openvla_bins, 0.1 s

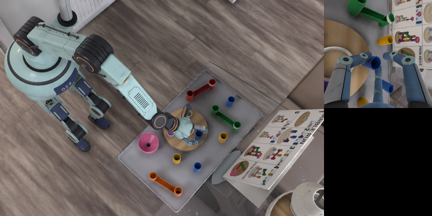R 164 110 1507, 75 28 60, 30 66 -69, 32, tips 0 -25 146, 19 11 145, -22 14 146. Camera 2277, 1 -39 -92

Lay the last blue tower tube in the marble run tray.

128 127 125 128 128 128 27 128 128 128 128 128 128 128 128 128
